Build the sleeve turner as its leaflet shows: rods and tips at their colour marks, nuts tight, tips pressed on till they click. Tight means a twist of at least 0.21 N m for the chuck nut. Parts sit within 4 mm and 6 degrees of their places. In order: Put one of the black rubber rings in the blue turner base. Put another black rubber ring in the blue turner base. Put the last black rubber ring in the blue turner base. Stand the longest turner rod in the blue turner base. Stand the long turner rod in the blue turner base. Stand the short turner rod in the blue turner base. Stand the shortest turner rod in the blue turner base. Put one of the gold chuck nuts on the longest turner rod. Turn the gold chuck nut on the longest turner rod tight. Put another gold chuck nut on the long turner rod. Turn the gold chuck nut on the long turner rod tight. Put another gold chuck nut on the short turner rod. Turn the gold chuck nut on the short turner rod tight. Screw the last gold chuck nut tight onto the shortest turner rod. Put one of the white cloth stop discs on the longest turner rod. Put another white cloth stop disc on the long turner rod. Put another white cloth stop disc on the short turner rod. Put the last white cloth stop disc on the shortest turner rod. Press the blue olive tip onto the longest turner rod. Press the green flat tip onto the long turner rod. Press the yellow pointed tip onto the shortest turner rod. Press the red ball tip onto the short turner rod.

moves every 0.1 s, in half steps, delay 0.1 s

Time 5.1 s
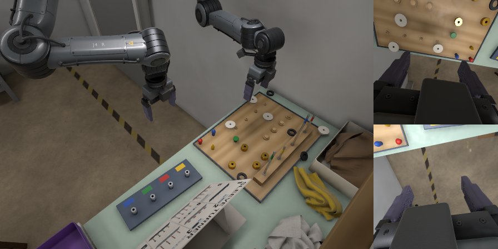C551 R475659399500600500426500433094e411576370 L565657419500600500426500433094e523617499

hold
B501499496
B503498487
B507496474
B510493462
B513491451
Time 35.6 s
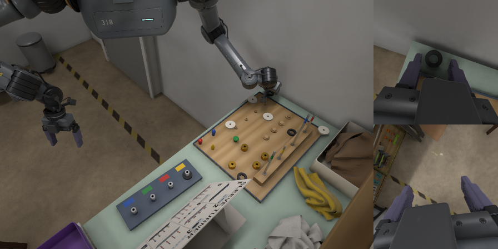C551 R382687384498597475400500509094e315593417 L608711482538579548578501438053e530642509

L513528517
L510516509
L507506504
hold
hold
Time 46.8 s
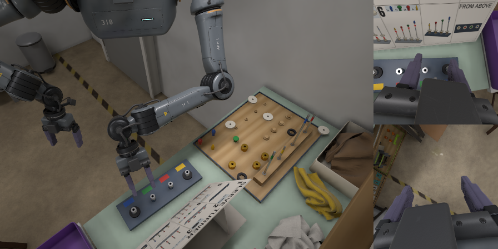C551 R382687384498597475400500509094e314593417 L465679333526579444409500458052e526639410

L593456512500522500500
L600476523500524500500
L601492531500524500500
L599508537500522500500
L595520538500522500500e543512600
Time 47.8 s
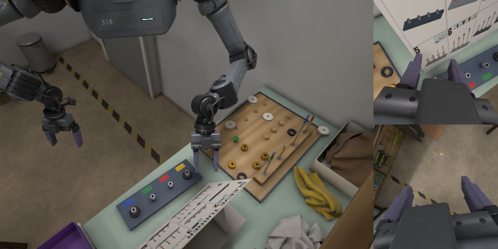C551 R382687384498597475400500509094e315592417 L516680350501579438400501499052e557646457

L584548545500518500500
L582548544500520500500
L584548540500520500500
L584546538499518502500
L580544537499516502500
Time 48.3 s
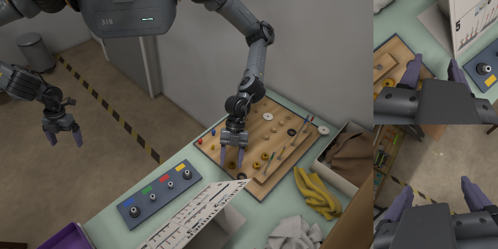C551 R382687384498597475400500509094e315592417 L537692360491579439401501516052e574630474

L566540535500514500500
L549532529500512500500
L534522520500508500500
L521512513500506500500
L511504506
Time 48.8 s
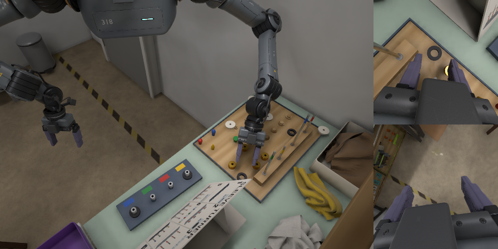C551 R382687384498597475400500509094e315592417 L554702369482579441404500529052e580621480

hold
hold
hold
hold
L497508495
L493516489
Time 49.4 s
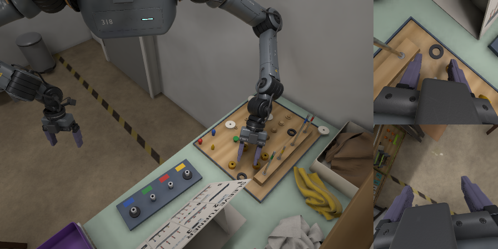C551 R382687384498597475400500509094e315593417 L555702369482579441405500530052e581621480

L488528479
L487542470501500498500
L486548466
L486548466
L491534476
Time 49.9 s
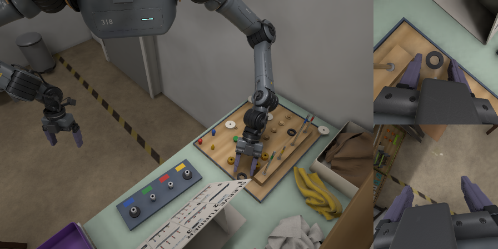C551 R382687384498597475400500509094e315593417 L552711363482579441405501530052e576629474

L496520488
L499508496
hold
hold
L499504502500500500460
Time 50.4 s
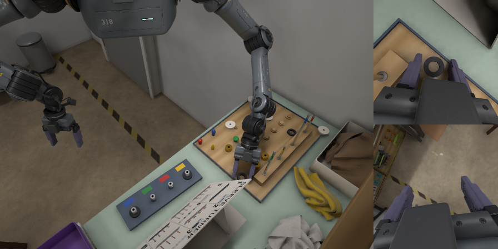C551 R382687384498597475400500509094e315592417 L551716359482579441405500530052e572633470

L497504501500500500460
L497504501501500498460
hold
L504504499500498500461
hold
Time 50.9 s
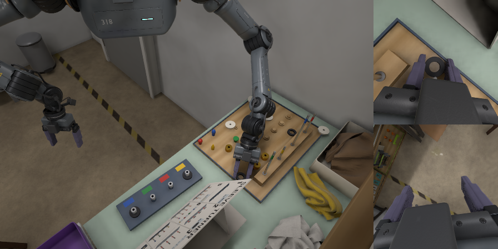C551 R382687384498597475400500509094e315593417 L550716359482579441405501530039e572633470

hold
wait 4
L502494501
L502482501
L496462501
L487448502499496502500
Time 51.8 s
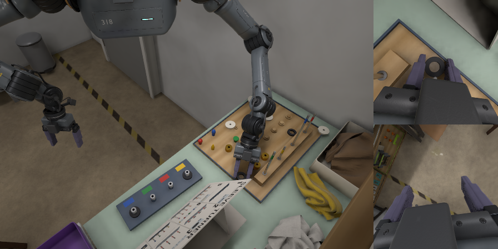C551 R382687384498597475400500509094e315593417 L551714359483579441404501529039e573633471

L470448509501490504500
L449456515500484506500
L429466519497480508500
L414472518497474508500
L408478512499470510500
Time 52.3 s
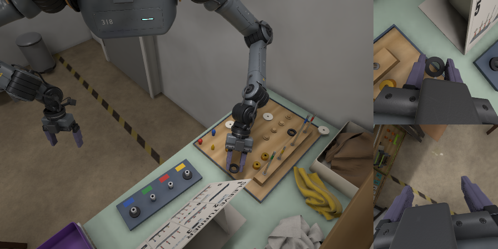C551 R382687384498597475400500509094e315592417 L540702362486578439402496518039e572632477

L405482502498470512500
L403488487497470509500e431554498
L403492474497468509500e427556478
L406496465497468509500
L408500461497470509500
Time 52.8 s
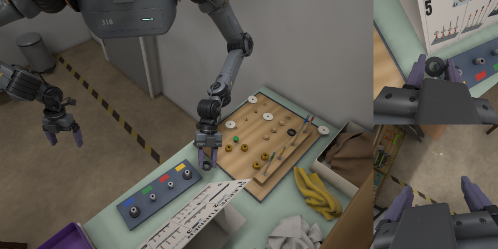C551 R382687384498597475400500509094e315593417 L514697362497576435401487489039e555646478

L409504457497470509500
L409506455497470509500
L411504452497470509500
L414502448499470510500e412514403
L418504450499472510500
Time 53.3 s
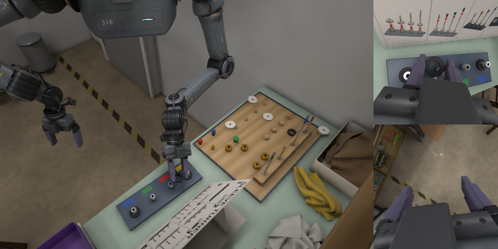C551 R382687384498597475400500509094e315593417 L490698351507575434409478465039e533656458

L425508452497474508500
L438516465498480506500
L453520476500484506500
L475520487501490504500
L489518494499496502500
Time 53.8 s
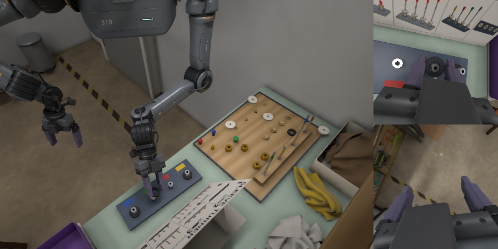C551 R381687384498597475400500509094e315593417 L469701339517575436422470444039e509656441

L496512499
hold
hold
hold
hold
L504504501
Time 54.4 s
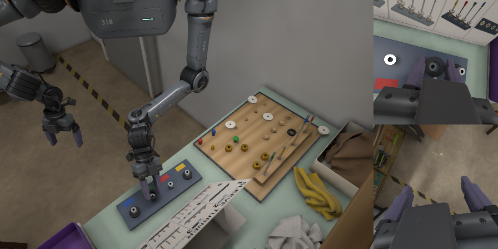C551 R382687384498597475400500509094e315593417 L467704338517575436424469443039e507655441

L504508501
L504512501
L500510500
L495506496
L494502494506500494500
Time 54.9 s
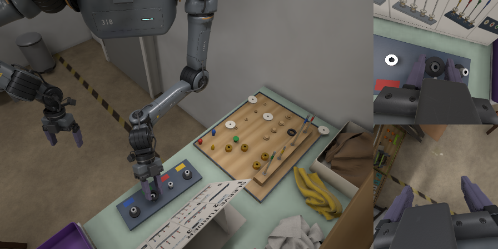C551 R382687384498597475400500509094e315593417 L468706339517575436424469443039e507656442

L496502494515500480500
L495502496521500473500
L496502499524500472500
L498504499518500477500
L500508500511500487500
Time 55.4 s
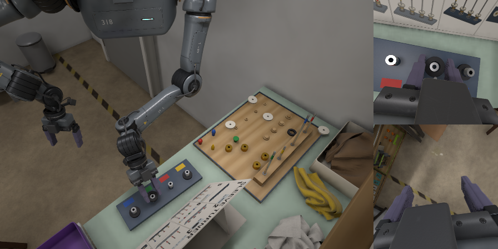C551 R382687384498597475400500509094e315593417 L467707338533579448420494440039e499651430

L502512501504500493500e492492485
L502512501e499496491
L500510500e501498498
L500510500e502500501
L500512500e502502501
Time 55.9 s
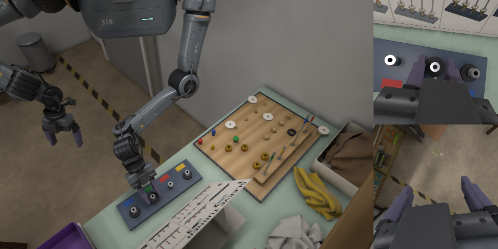C551 R382687384498597475400500509094e315592417 L467710338537579451420501440039e496648426

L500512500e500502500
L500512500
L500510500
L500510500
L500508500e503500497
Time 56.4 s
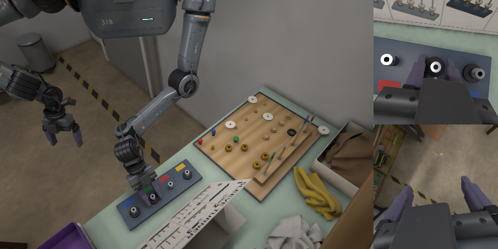C551 R382687384498597475400500509094e315593417 L467713338537579451420500440039e496649426

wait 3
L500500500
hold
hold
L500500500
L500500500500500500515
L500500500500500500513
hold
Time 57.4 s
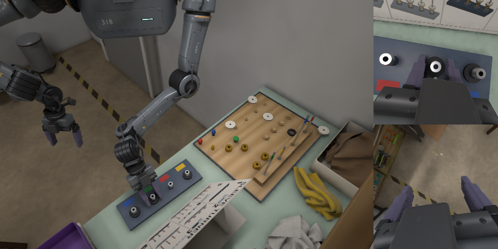C551 R382687384498597475400500509094e315593417 L467714338537579451420500440039e497649426

hold
hold
hold
L499498502
L495494509
L488486517
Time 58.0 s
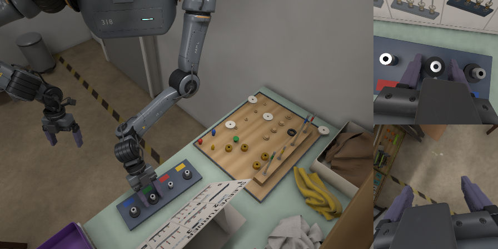C551 R382687384498597475400500509094e315593417 L467713338537579451420500440052e497649426

L480470527
L479458527
L486456516502498501500e511486468
L500458500e521480456
L517466480504498501500e528482459
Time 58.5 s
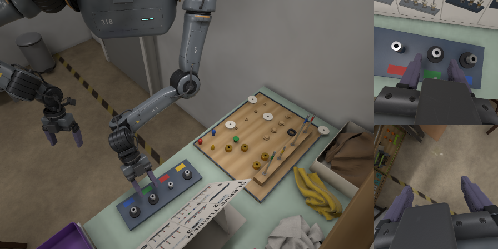C551 R381687384498597475400500509094e315593417 L462705344536579451420500440052e498648423

L531474477505496504500e540486467
L546480488505496504500e561490474
L563484502504496506500e585492484
L582490521506494506500e608494498
L594494535506494506500e619496516
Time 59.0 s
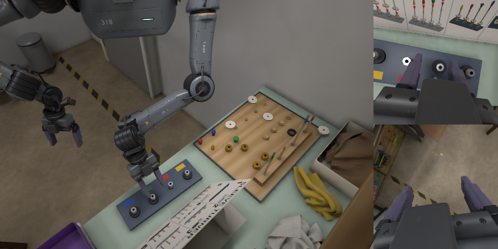C551 R381687384498597475400500509094e314593417 L472698341535582455422500438052e513644415

L598498543506494506500e615500540
L596500548506494506500
L593502550506494506500
L591504551506496506500
L591504551506496506500
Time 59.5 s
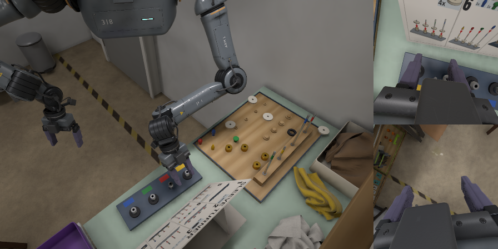C551 R382687384498597475400500509094e315592417 L499697352532587462425499433052e541644426

L592502554504494506500
L591502555504494506500e531512605
L593502556507494504500e509518614
L592502554507494504500e484520611
L589500548504494506500e455524603
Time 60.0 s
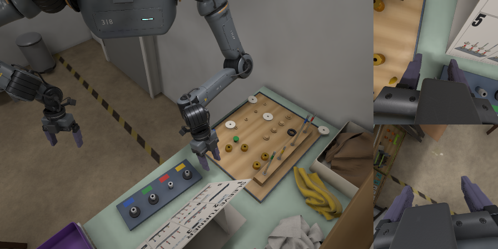C551 R382687384498597475400500509094e315592417 L524697367528591469429498430052e551649453

L589504548504494506500
L591508551505494504500
L592508554505494504500
L592504552505494504500
L591502551506494506500
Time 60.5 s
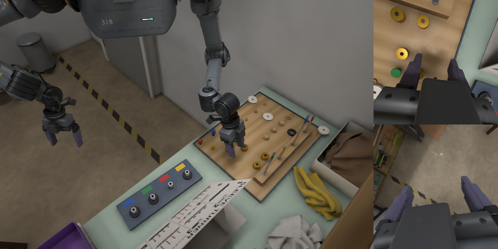C551 R382687384498597475400500509094e315593417 L547698380525593474432498427052e529655478

L591502551506494506500
L588506552504494506500
L587508554505494504500
L584508553506496506500
L586506552506496506500
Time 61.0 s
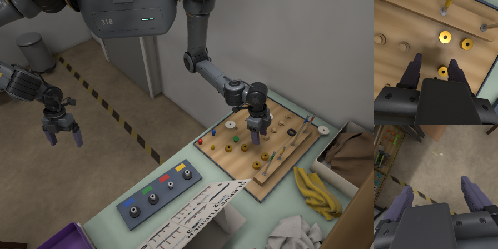C551 R382687384498597475400500509094e315593417 L575699397521596482437499423052e509658473

L586504552504494506500
L588504552504494506500
L587502550506494506500
L586498545507494504500
L575500540505496504500
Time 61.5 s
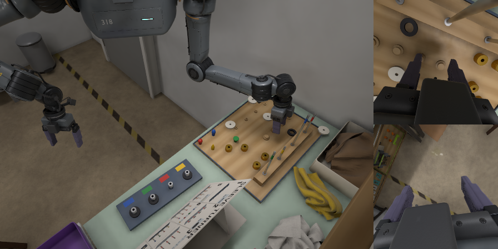C551 R382687384498597475400500509094e314593417 L600701411515598487440499420052e515658461

L555502531503498503500
L533500521504498501500
L518500514502498501500
hold
hold
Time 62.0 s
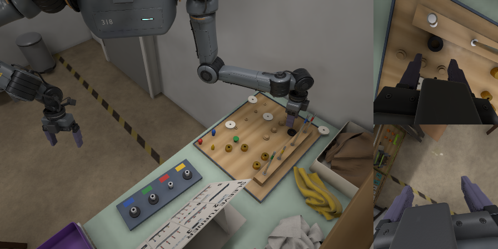C551 R382687384498597475400500509094e315593417 L613701419513599491442500418052e525657457

L501500498
hold
L500502500
L501510498
L503522497
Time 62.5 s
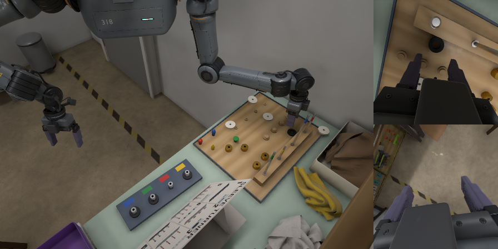C551 R382687384498597475400500509094e315593417 L614701419513599491442500418052e525657457

L506538496
L508552494
L508556494501500498500
L508550494
L505536497
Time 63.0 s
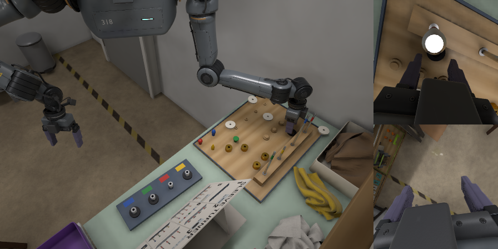C551 R382687384498597475400500509094e315593417 L615711418513599491442500418052e524657451

L503520499
hold
L500502500
L500500500500500500460
L500500500500500500460
L500500500500500500460
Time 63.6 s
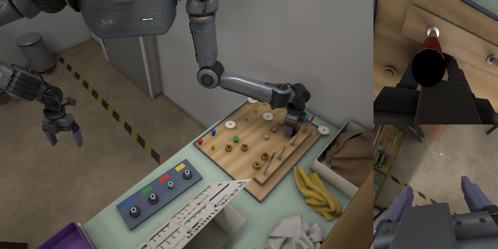C551 R382687384498597475400500509094e315593417 L616717417513599491442500418052e524656448

hold
hold
L500500500500500500460
L500500500500500500490
L500500500500500500490
L500500500500500500490
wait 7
L500488500e501502515
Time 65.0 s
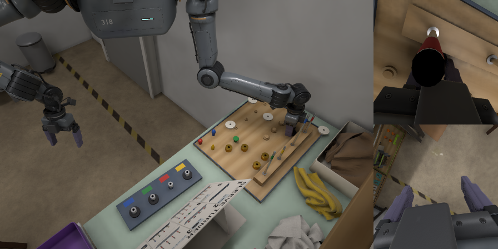C551 R382687384498597475400500509094e315593417 L616717417513599491442500418038e524656448

L498476499
L494462500
L485452495
L465456486499502502500
L445466482497504503500
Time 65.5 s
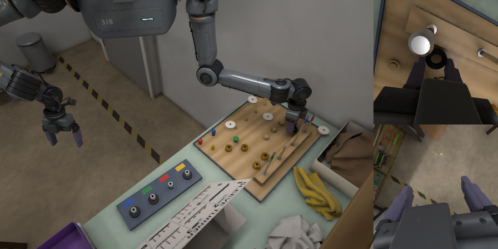C551 R382687384498597475400500509094e315593417 L615711417514599491442501418038e523657453

L423474477496506505500
L409480470496506505500
L404484466496506505500
L402484465496506505500
L401482467494506504500
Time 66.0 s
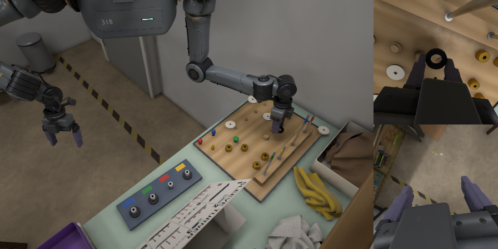C551 R382687384498597475400500509094e315593417 L596703411510599488439497421038e512658462

L401484469494506506500e463496541
L401482467496506507500e475494542
L402480465496506505500e481494544
L402482465494506504500e484492543
L401486467494506504500e489492539
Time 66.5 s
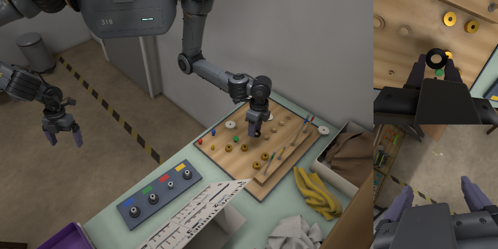C551 R382687384498597475400500509094e315593417 L566697401505598483435490425038e503657474

L403484470496506505500e498492537
L404482472496508505500
L403482470494506504500
L400484465494506504500
L401486463496508505500
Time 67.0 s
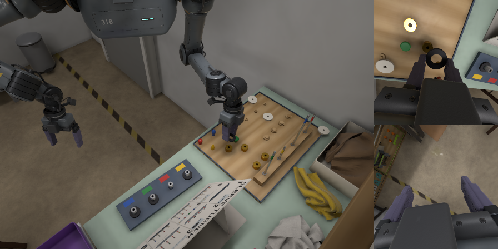C551 R382687384498597475400500509094e315593417 L538692393500598479431485429038e505655485

L404488460496508507500
L406492454494506506500
L406498448494506504500
L409504443494506504500
L415508438494508504500
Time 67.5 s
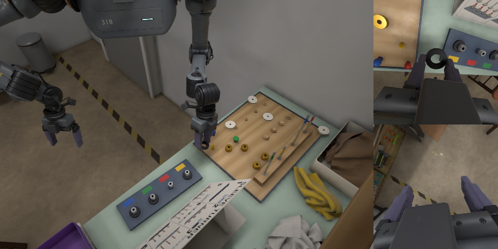C551 R382687384498597475400500509094e315593417 L511690382494597475428479434038e515656482

L421516432494508504500
L427524427494506506500
L434534426496506507500
L440540427496506505500
L452542440495504503500
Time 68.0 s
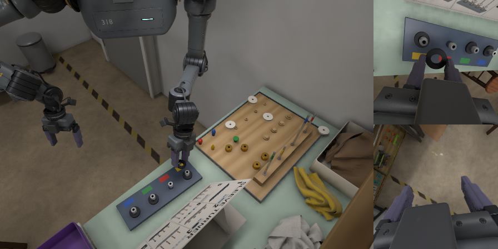C551 R382687384498597475400500509094e315593417 L489696364487595471425472440038e506658467

L468540456496504501500
L483532475
L496524488
L499512496
hold
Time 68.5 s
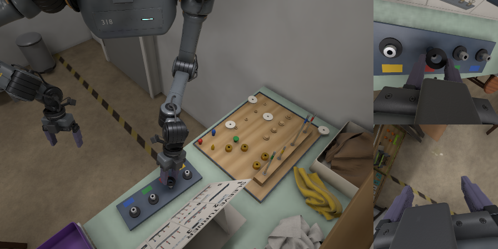C551 R382687384498597475400500509094e315593417 L481705353485594470424470443038e496657459

hold
hold
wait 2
L502504501
L504508501
L503510503
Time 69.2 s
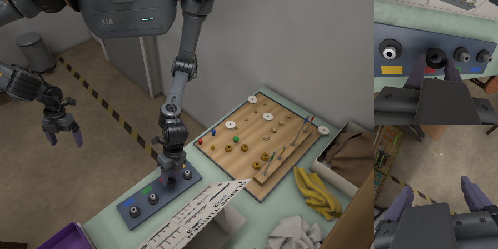C551 R382687384498597475400500509094e315593417 L481706353485594470424470443038e496657459

L501510503
L498508499e504500501
L495506496e509502497
L496502494507500492500e538506475
L495500496517500480500
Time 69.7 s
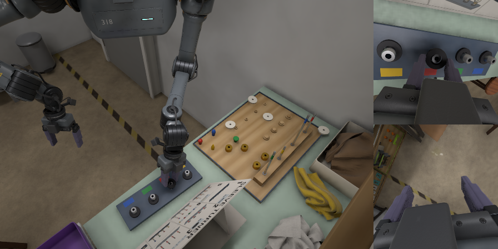C551 R382687384498597475400500509094e315593417 L481708353486594470424470443038e496657459

L497502495521500473500
L499504497521502473500
L501506498515502480500
L502510501508500488500
L501512503504500495500
